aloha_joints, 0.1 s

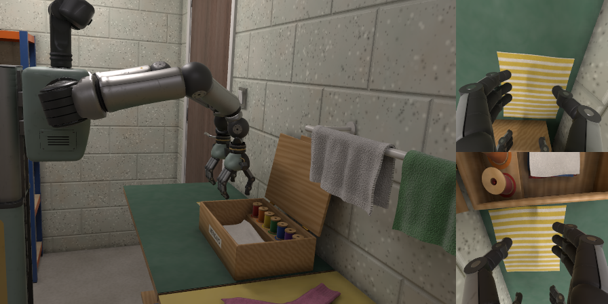R joints 106 9 -122 72 -66 23 -26, 634 -85 106, 3 0 -100, -100 1 -3, 68, tips 0 -44 145, 23 42 147, 0 42 147, -23 42 147. L joints 107 9 -124 71 -63 25 -26, 638 80 108, 3 -2 -100, 100 0 3, 69, tips 0 44 145, 23 -43 146, 0 -42 147, -23 -42 146. Torso joints 725. Base. Camera 119 -1350 527, 34 92 -20, 94 -34 6
[1.871, 0.153, -2.166, 1.241, -1.100, 0.432, -0.459, 0.54, 0.000, 0.044, 0.145, 0.023, -0.043, 0.146, 0.000, -0.042, 0.147, -0.023, -0.042, 0.146, 1.857, 0.160, -2.136, 1.248, -1.146, 0.395, -0.458, 0.54, 0.000, -0.044, 0.145, 0.023, 0.042, 0.147, 0.000, 0.042, 0.147, -0.023, 0.042, 0.147, 0.725, 0.000, 0.000, 0.000]

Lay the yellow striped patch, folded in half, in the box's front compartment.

[1.828, 0.108, -2.199, 1.139, -1.084, 0.451, -0.500, 0.55, 0.000, 0.045, 0.145, 0.023, -0.043, 0.146, 0.000, -0.043, 0.147, -0.023, -0.043, 0.146, 1.815, 0.120, -2.163, 1.153, -1.127, 0.413, -0.497, 0.55, 0.000, -0.044, 0.145, 0.023, 0.043, 0.147, 0.000, 0.043, 0.147, -0.023, 0.043, 0.147, 0.725, 0.000, 0.000, 0.000]
